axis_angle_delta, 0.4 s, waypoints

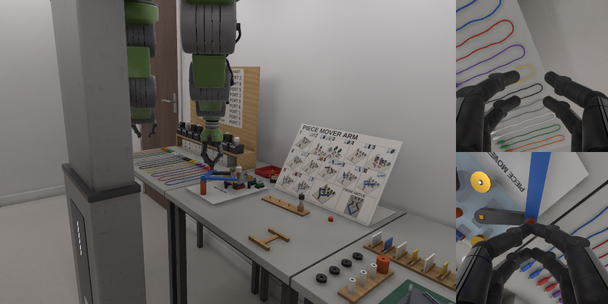R 419 279 97, 0 0 -100, -77 64 0, 0, tips 19 -6 146, 18 6 146, -18 5 147, -18 -7 147. L 235 550 195, 0 0 -100, -91 42 0, 30, tips 18 23 147, 18 -23 147, -18 -23 146, -18 23 147. Base. Camera -314 -778 480, 59 76 -25, 79 -61 2

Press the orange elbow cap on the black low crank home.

right position: 0.0 -0.2 0.1; rotation: -0.73 0.68 0.07 0.1; thumb: 0.0 -0.3 0.0; index: 0.0 0.1 -0.1; middle: 0.0 0.2 -0.2; ring: 0.0 0.0 -0.2
left position: 0.2 0.1 -0.1; rotation: -0.36 0.93 0.10 0.1; gripper: 3.0; thumb: 0.0 0.0 0.0; index: 0.0 0.0 0.0; middle: 0.0 0.0 0.0; ring: 0.0 0.0 0.0
base: 0.0 0.0 0.0
